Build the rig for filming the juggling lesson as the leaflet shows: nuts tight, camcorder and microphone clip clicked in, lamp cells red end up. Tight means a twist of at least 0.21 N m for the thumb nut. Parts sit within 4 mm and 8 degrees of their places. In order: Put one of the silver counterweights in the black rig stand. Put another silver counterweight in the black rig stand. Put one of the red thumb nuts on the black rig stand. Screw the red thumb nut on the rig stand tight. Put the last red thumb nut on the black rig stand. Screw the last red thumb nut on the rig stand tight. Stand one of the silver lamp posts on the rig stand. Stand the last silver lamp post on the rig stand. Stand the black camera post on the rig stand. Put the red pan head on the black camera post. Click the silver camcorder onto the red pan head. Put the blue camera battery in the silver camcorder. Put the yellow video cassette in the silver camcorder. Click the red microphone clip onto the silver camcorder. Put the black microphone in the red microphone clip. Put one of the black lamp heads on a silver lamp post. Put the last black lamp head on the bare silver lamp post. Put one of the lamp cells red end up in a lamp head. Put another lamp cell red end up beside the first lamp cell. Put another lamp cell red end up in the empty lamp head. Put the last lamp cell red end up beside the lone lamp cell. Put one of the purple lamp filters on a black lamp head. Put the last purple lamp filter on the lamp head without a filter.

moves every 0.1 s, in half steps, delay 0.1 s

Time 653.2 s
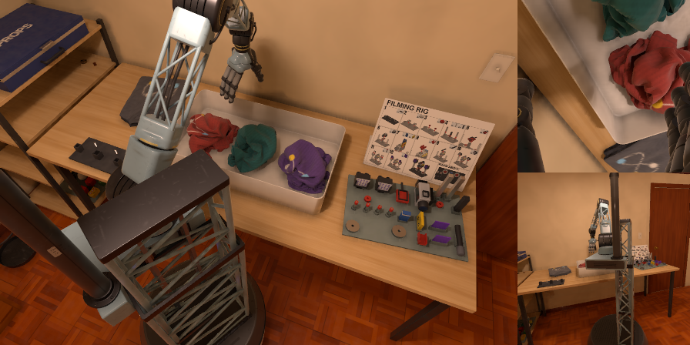C553 R484728540500600500422500437152t500408676i530590678m500590678r470590678e468593446

hold
B500500498
B500500494
B500500488
B500500482
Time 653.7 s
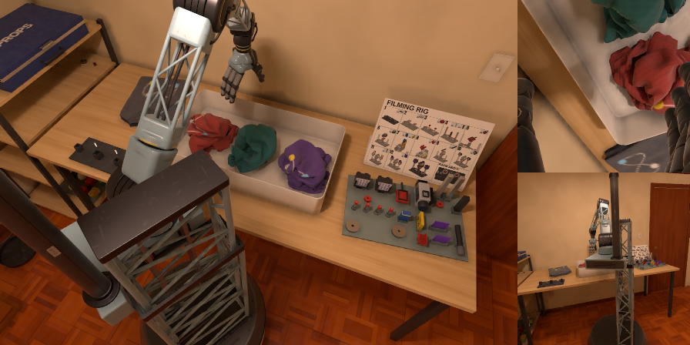C553 R486728540500600500422500438152t500408676i530590678m500590678r470590678e469593446

B500500476
R503500499 B500500470
B500500465
B500500459
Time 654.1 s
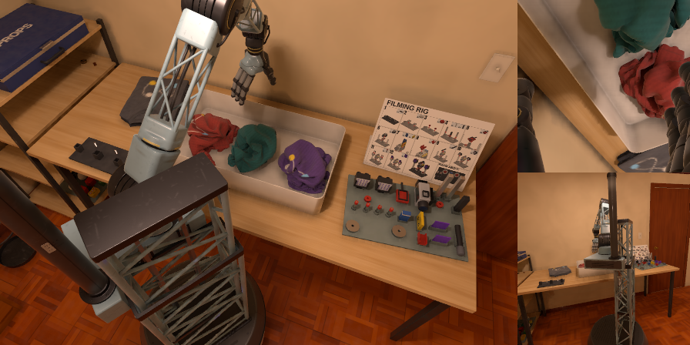C553 R499728535500600500417500444152t500408676i530590678m500590678r470590678e474593443

B500500454
B500500448
R501498498 B500500444
B500500439
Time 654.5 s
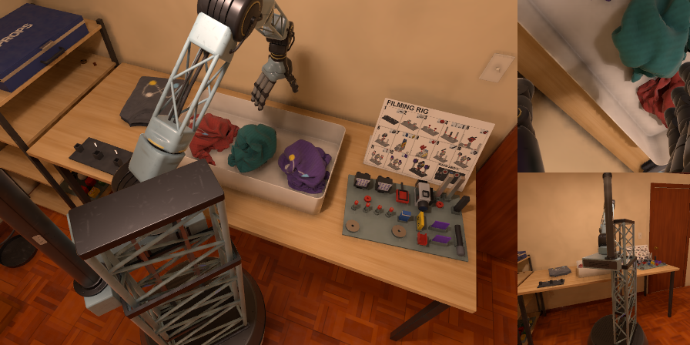C553 R522728525500600500411500455152t500408676i530590678m500590678r470590678e484593437

R501500498 B500500435
B500500431
B500500427
B500500424
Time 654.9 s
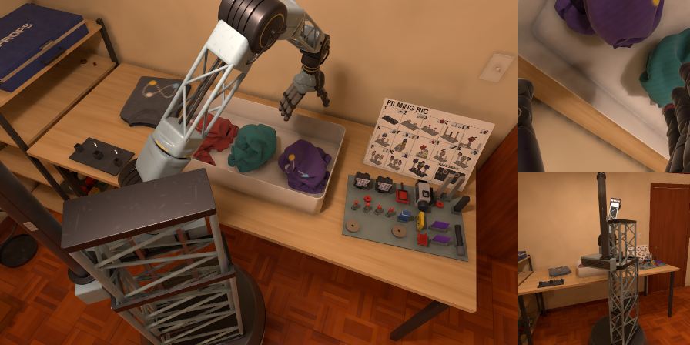C553 R551728505500600500404500473152t500408676i530590678m500590678r470590678e497593427

R501498498 B500500422
B500500420
B500500417
B500500415
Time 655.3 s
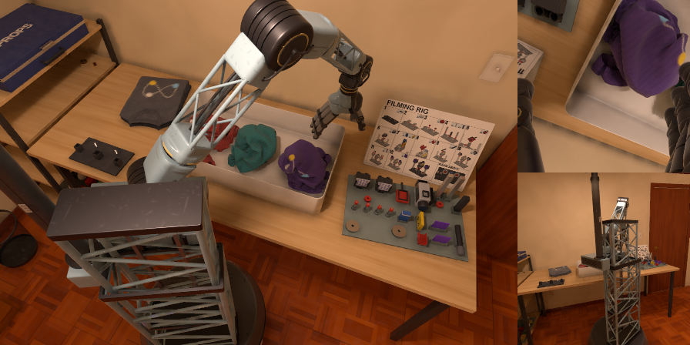C553 R579728475500600500400500495152t500408676i530590678m500590678r470590678e509593411

R500500500 B500500415
B500500414
B500500414
B500500414
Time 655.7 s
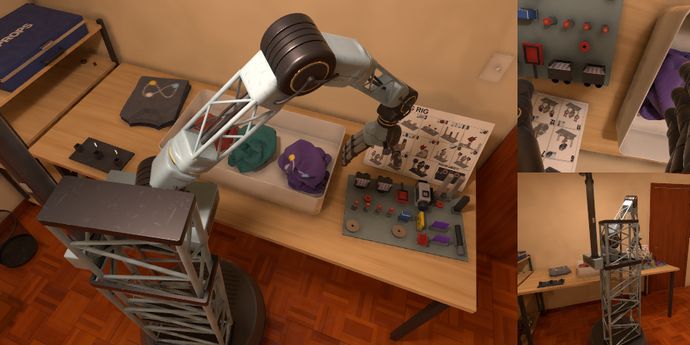C553 R602728435500600500402500519152t500408676i530590678m500590678r470590678e518593391

B500500415
B500500416
B500500418
B500500420
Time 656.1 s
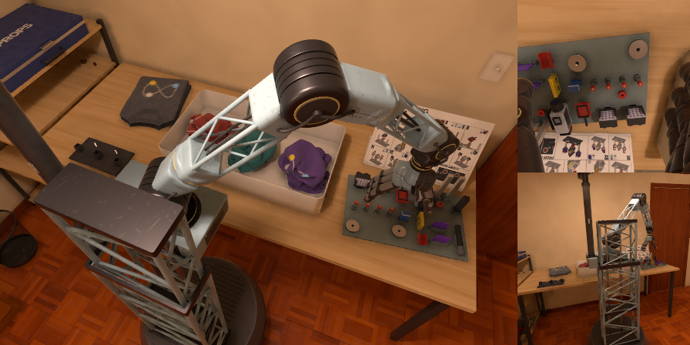C553 R614728393500600500409500542152t500408676i530590678m500590678r470590678e522593369

B500500422
B500500424
B500500428
B500500432
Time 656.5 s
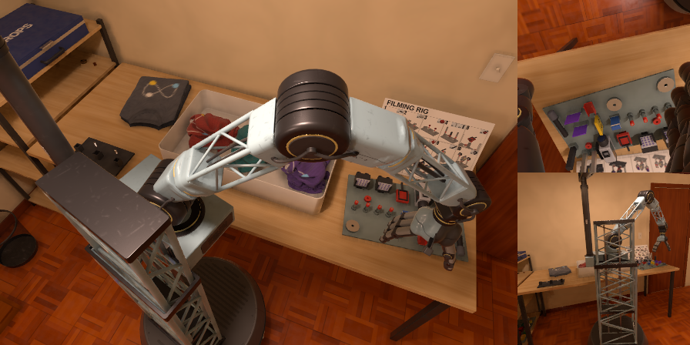C553 R616728352500600500421500561152t500408676i530590678m500590678r470590678e521593349

B500500436
R499500502 B500500439
B500500444
B500500449
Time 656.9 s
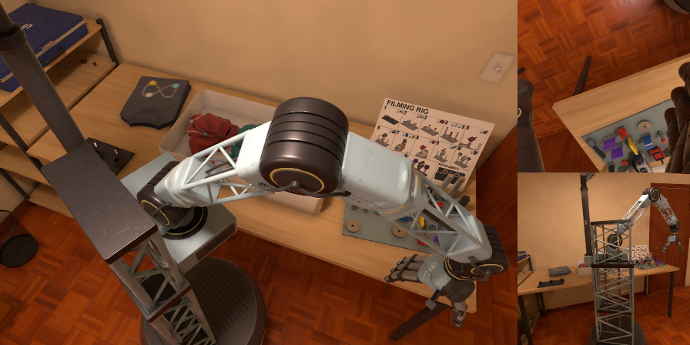C553 R611728319500600500433500575152t500408676i530590678m500590678r470590678e517593333

R501498503 B500500455
B500500460
B500500465
B500500471
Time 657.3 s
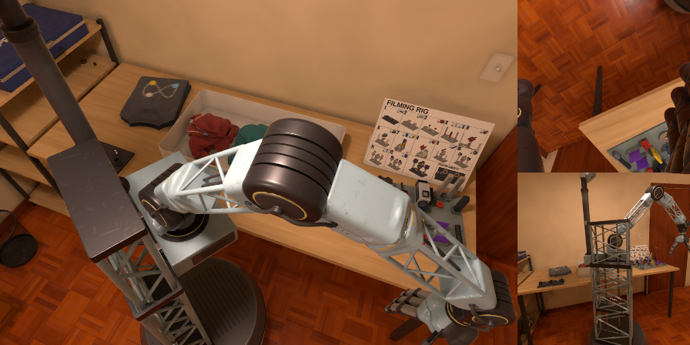C553 R604728297500600500443500582152t500408676i530590678m500590678r470590678e512593322

R499500502 B500500477
B500500483
R501500503 B500500489
B501500495
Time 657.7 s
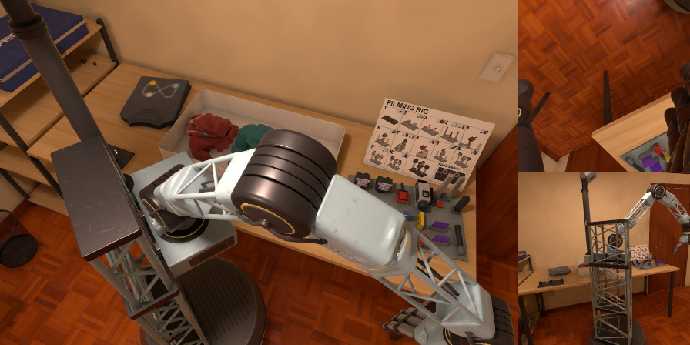C553 R599728287500600500449500586152t500408676i530590678m500590678r470590678e509593316

B508500499
B522500500
B538500501
R505502504 B550500502
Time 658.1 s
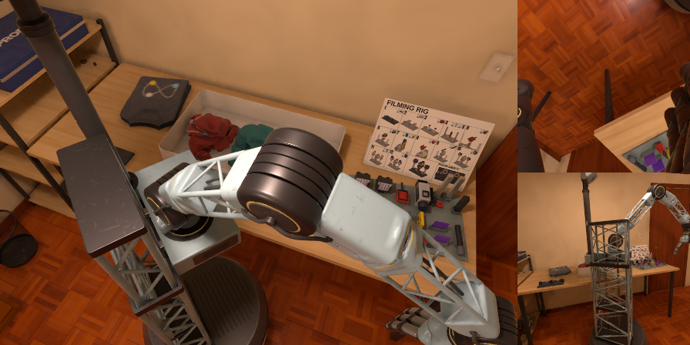C553 R603728288500600500449500586152t500408676i530590678m500590678r470590678e511593318

B555500502
B552500501
B543500501
B529500501
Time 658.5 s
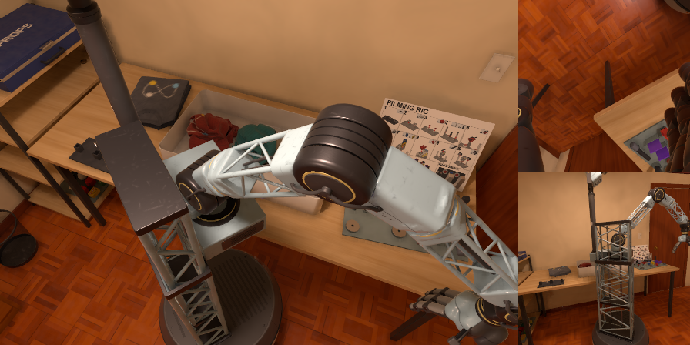C553 R623728301500600500449500586152t500408676i530590678m500590678r470590678e529593329

B513500502
B504500508
B504500519
B507500531
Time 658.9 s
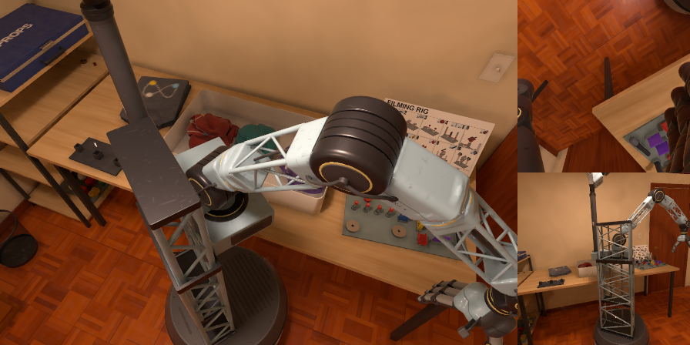C553 R628728305500600500447500585152t500408676i530590678m500590678r470590678e536593333

R505500507 B510500543
B511501554
R499498502 B513501562
R500500504 B515501569
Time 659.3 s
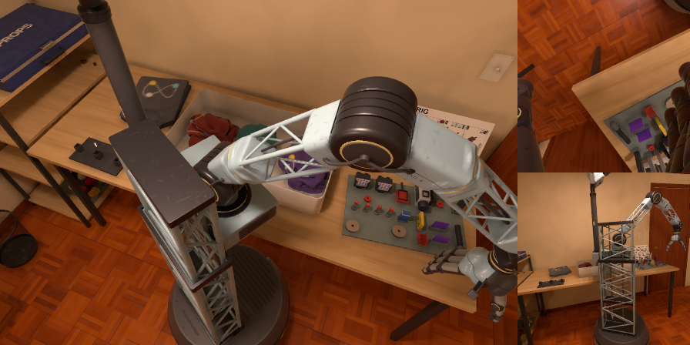C553 R640728331500600500437500577152t500408676i530590678m500590678r470590678e544593344

B517501573
R501500503 B517501577
R499500502 B517501577
B517501576
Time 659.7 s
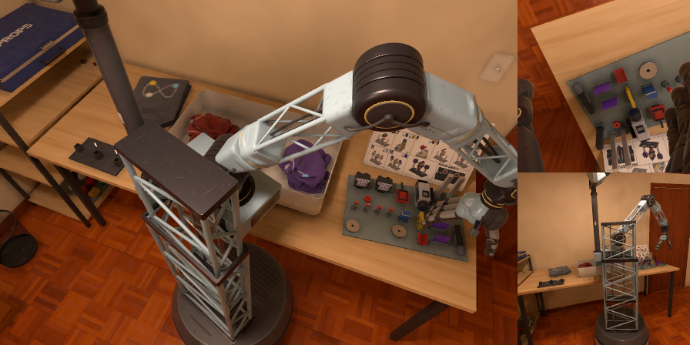C553 R652728374500600500422500563152t500408676i530590678m500590678r470590678e555593367

B517501572
B515501567
B513501559
B511501549
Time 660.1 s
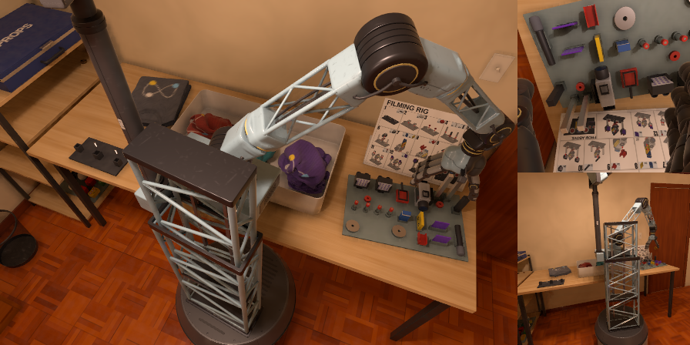C553 R654728417500600500411500546152t500408676i530590678m500590678r470590678e561593391

B509501538
R501500498 B506500526
R500498496 B503500514
R501498494
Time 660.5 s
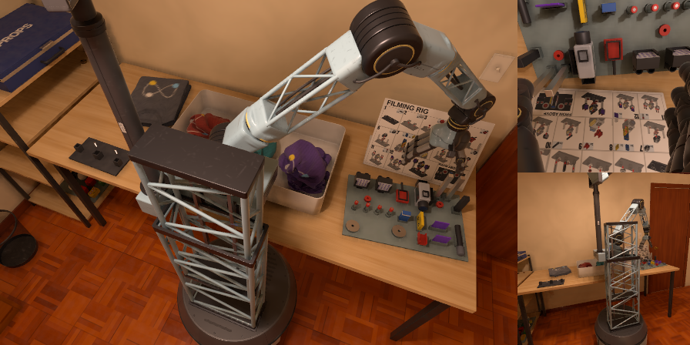C553 R652728438500600499407500537152t500408676i530590678m500590678r470590678e562593405

hold
hold
R498500499
R496504489
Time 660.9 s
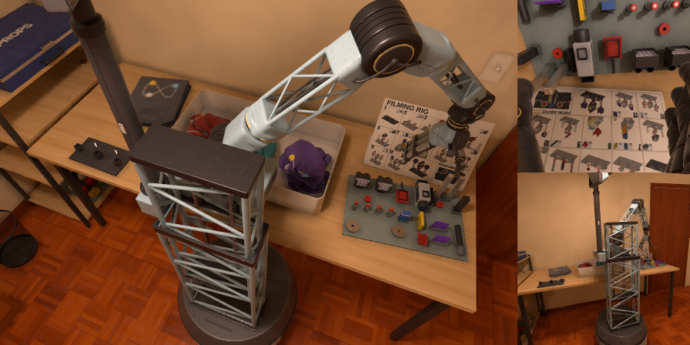C553 R652728438500600500407500536152t500408676i530590678m500590678r470590678e562593405

R492510476500498500500
R486522460
R479530446500496500500
R474538434500496500500
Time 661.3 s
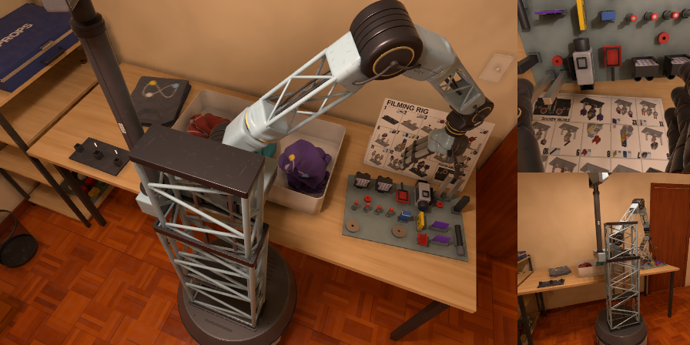C553 R650731432500600500406500535152t500408676i530590678m500590678r470590678e562593403

R467542425500496500500
R467542420500496500500
R470540419500494500500
R473540418500494500500
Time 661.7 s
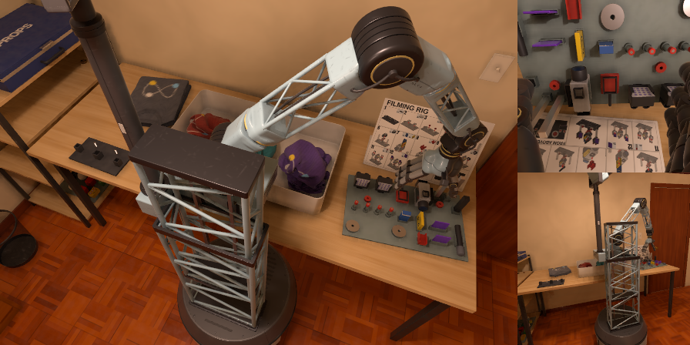C553 R644739416500600500405500532152t500408676i530590678m500590678r470590678e561593396

R471540417500496500500
R471536426500496500500
R471528440500496500500
R478520458
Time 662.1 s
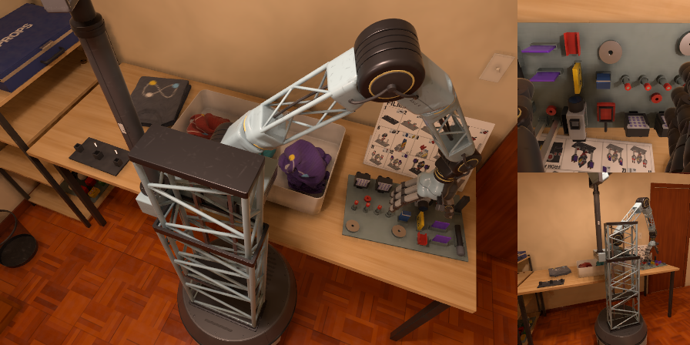C553 R638747401500600500404500529152t500408676i530590678m500590678r470590678e560594387

R486512473
R494506488
hold
hold
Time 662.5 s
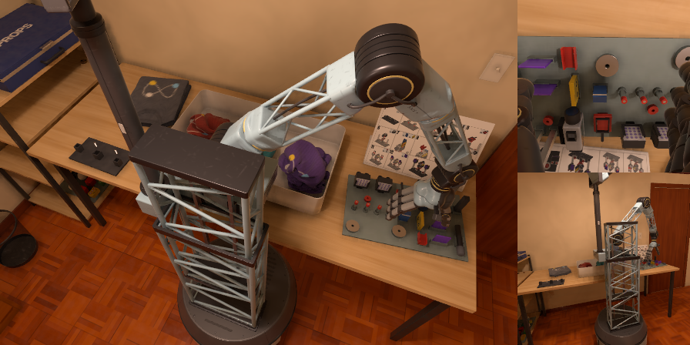C553 R636750396500600500404500528152t500408676i530590678m500590678r470590678e559594384

hold
R497506501t500503500i500497500m500497500r500497500
R498514504500498500500t500507500i500493500m500493500r500493500
R499526506t500509500i500491500m500491500r500491500
R500536509t500510499i500490499m500490499r500490499
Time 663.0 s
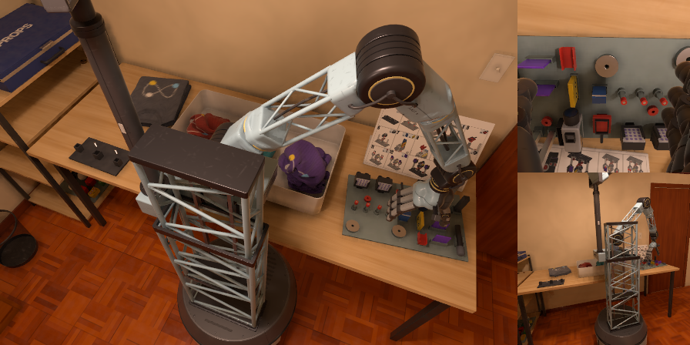C553 R636751396500600500404500527148t500413677i530584679m500584679r470584679e560595384

R498546513500498500500t500509499i500490499m500490499r500490499
R496552518t500508500i500490500m500490500r500490500
R498556519t500507500i500490500m500490500r500490500
R499554515498498499500t500507500i500490500m500490500r500490500
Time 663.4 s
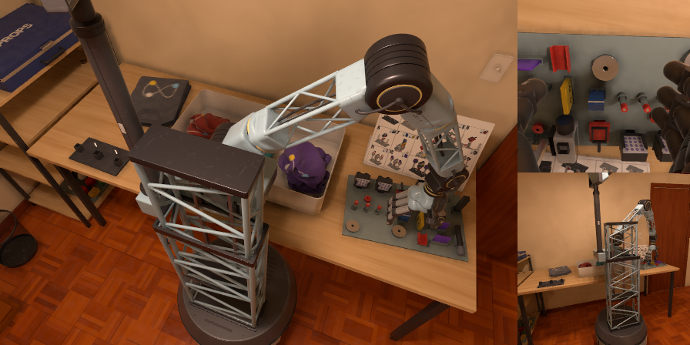C553 R635761399500600500404499526124t500424676i530571678m500571678r470571678e565600385

R500554513t500507500i500489500m500489500r500489500
R499554515500498500500t500508499i500489500m500489500r500489500
R498550513t500508499i500489500m500489500r500489500
R499542511501498498500t500509500i500489500m500489500r500489500
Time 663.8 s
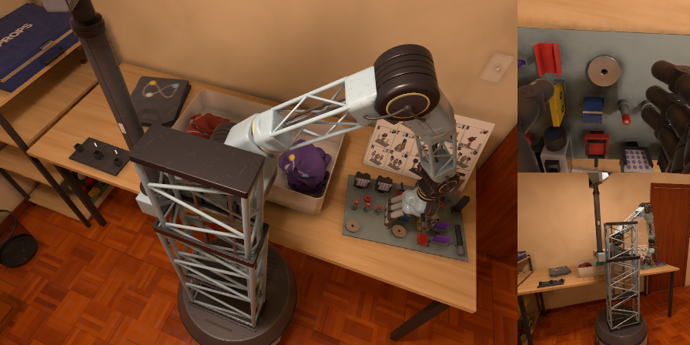C553 R635773402499600500403499525102t500432676i530558678m500558678r470558678e572606387

R498528508t500509500i500489500m500489500r500489500
R497518505t500510500i500495500m500495500r500495500
R499508502t500510500i500495500m500495500r500495500
Rt500510500
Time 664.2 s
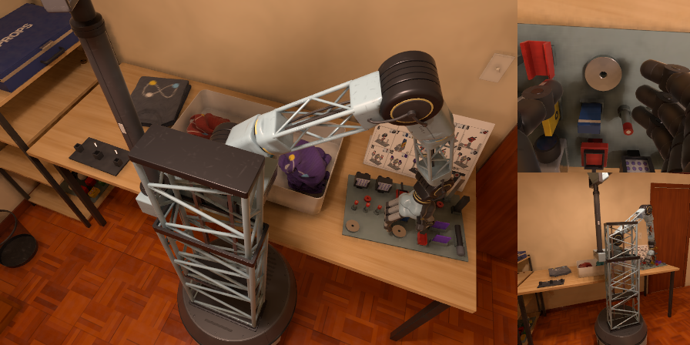C553 R635778404500600500403500525082t500443676i530548678m500548678r470548678e576611388

Rt500504500i500499500m500499500r500499500
Rt500507500i500495500m500495500r500495500
Rt500501500i500499500m500499500r500499500
Rt500504500
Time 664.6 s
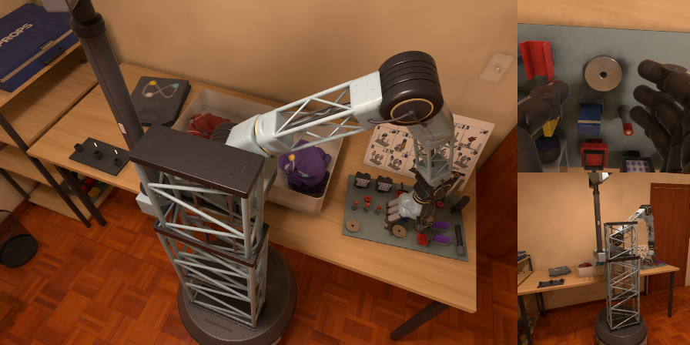C553 R635778404500600500403500525070t500450676i530544678m500544678r470544678e576611388

hold
R499500502
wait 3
R500502500500498500500t500503500i500497500m500497500r500497500
R500506500500494500500t500505499
R498510499500490500500t500501500i500499500m500499500r500499500
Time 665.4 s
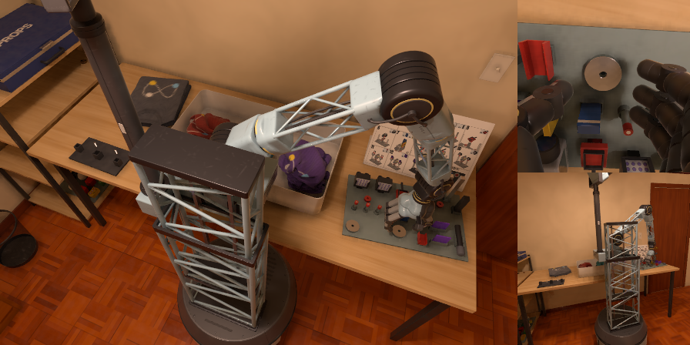C553 R635778404500600500403500524067t500453676i530544678m500544678r470544678e576611388

R498512499500488500500t500503500i500498500m500498500r500498500
R498512499500488500500t500501500i500499500m500499500r500499500
R498512499500490500500
R498512499500490500500
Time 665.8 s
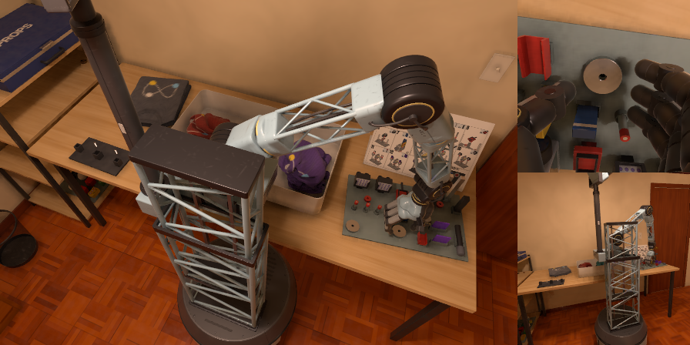C553 R635781404500600500401500516062t500456676i530541678m500541678r470541678e577613387

R498510499500490500500
R500510500500492500500
R500512500500494500500
R500512500500496500500
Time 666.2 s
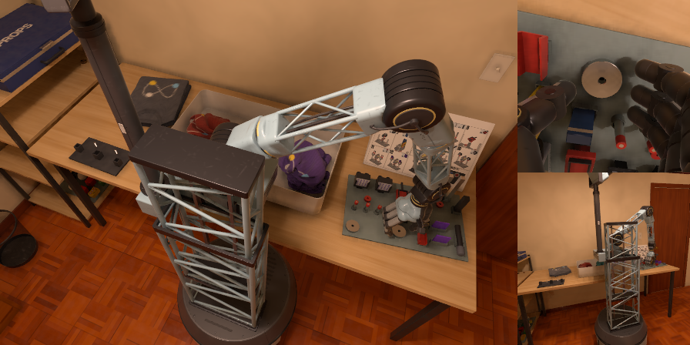C553 R635783404500600500400500510062t500456676i530541678m500541678r470541678e578614386

R500512500500496500500
R500512500
R500512500
R500512500
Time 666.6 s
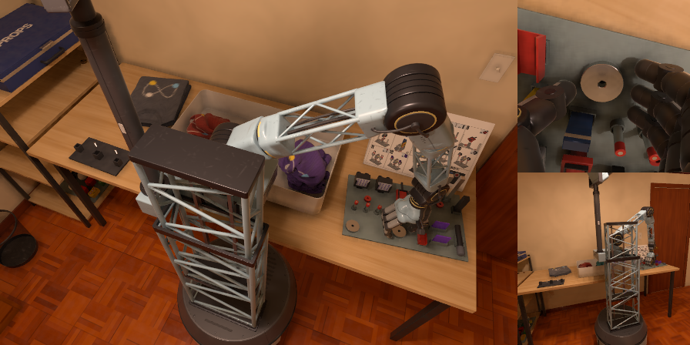C553 R635786404500600500400500507062t500456676i530541678m500541678r470541678e580616386

R498512499
R499512497
R501510498
R500500500
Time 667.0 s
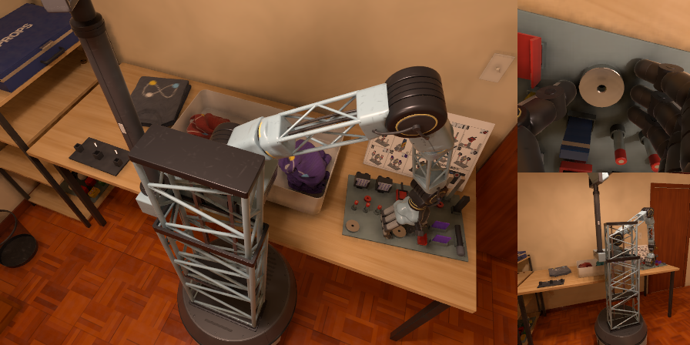C553 R635788404499600500400499507062t500456676i530541678m500541678r470541678e581618386

hold
hold
hold
hold
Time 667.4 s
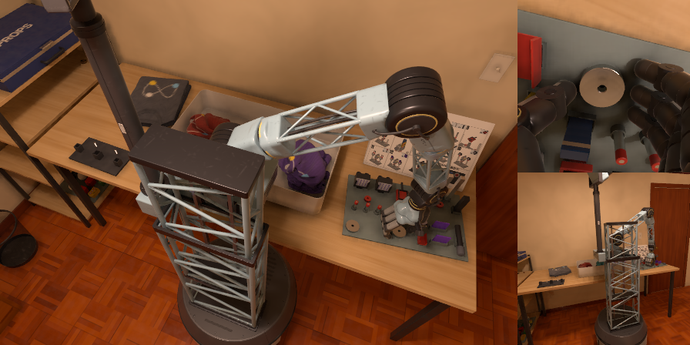C553 R635788404499600500400499507061t500457676i530541678m500541678r470541678e581618386

Ri500501500
Rt500502500i500498500m500498500r500498500
R499500502t500505500i500495500m500495500r500495500
hold
Rt500505500i500495500m500495500r500495500
R502500501t500505500i500495500m500495500r500495500
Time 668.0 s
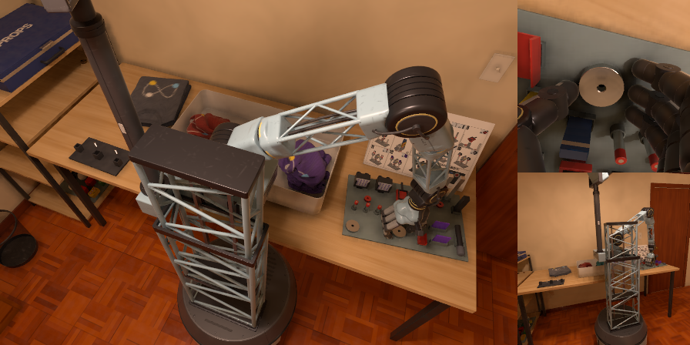C553 R635788404499600500400499507055t500460676i530538678m500538678r470538678e581618386

Rt500499500i500495500m500495500r500495500
Rt500499500i500495500m500495500r500495500
Rt500498500i500495500m500501500r500495500
Ri500495500m500501500r500495500
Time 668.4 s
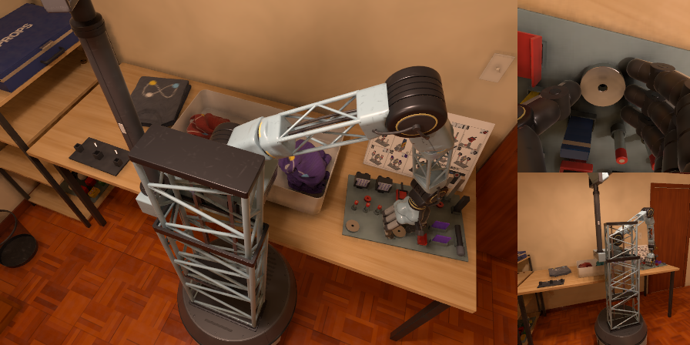C553 R635788404500600500400500507049t500461676i530532678m500534678r470532678e581618386

Ri500495500r500495500
Ri500495500r500495500
Ri500495500r500495500
Ri500495500r500495500
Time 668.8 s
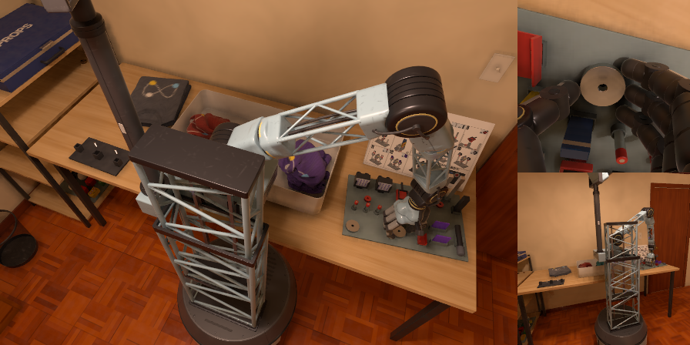C553 R635788404500600500400500507050t500461676i530526678m500534678r470526678e581618386

Ri500495500r500495500
Ri500495500r500495500
Ri500501500r500495500
R500500500r500495500
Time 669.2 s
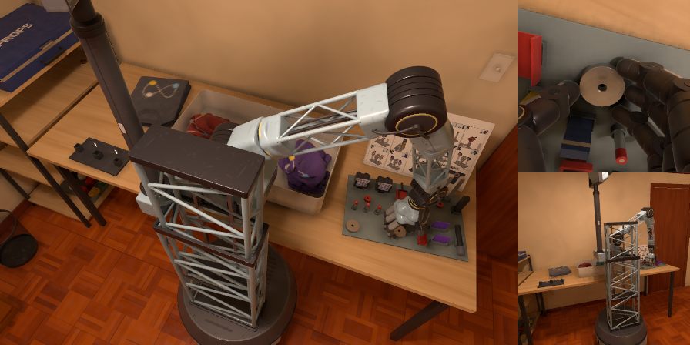C553 R635788404500600500400500507050t500461676i530522678m500534678r470520678e581618386

Rr500495500
Rr500495500
Rr500495500
Rr500495500
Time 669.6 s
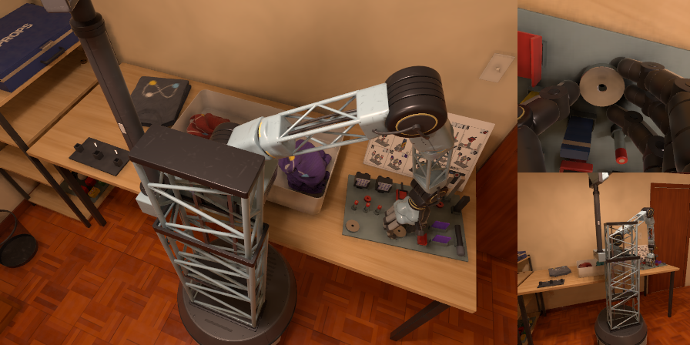C553 R635788404500600500400500507050t500461676i530523678m500534678r470514678e581618386

Rr500495500
Rt500501500i500499500m500499500r500499500
Rt500507499i500496499m500496499r500498499
R499500497t500513497i500493498m500493498r500495497
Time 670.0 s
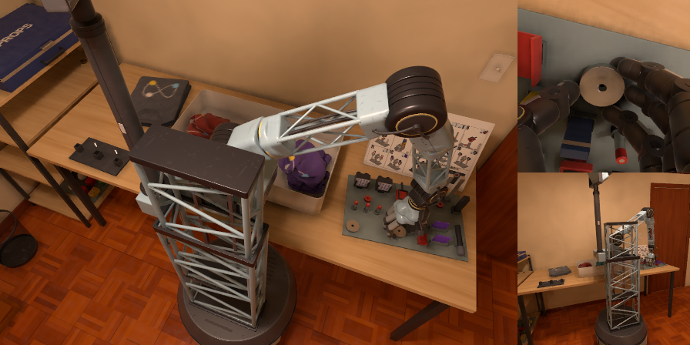C553 R635788404500600500400500507050t500461676i530523678m500534678r470509678e581618386

Rt500516496i500492498m500492498r500494497
hold
Rt500514497i500491498m500490499r500496499
Rm500490498
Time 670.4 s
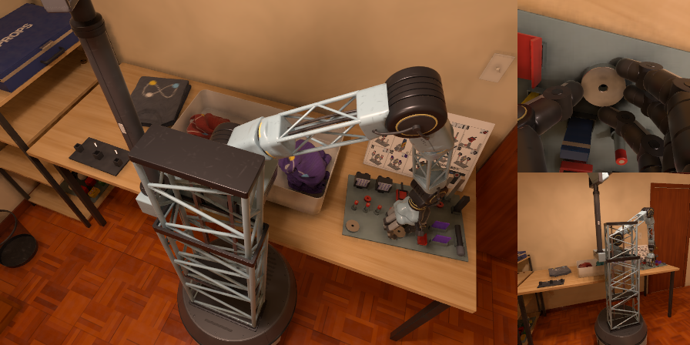C553 R635788404500600500400500507045t500465675i530521678m500533678r470504675e581618386

R500492500i500490497m500489498
R502482501
R502464501
R504448502t500511497i500492498m500491498r500497500
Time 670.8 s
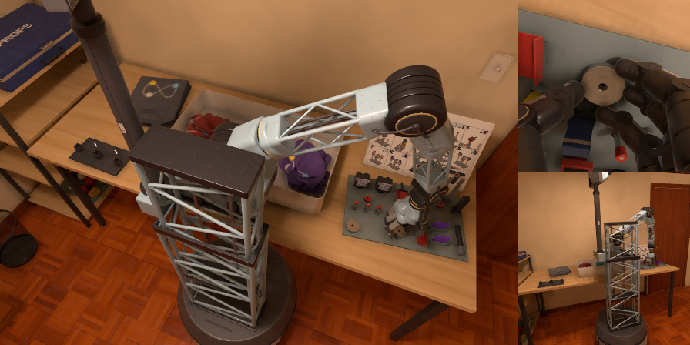C553 R635786404500600500400500507037t500470674i530518677m500530678r470502675e580617386

R504430502t500508499i500495500m500495500
R502412501t500493504i500506503m500504502r500506503
R498526499t500494504i500504503m500502502r500507503
Rt500498503i500499502m500498502
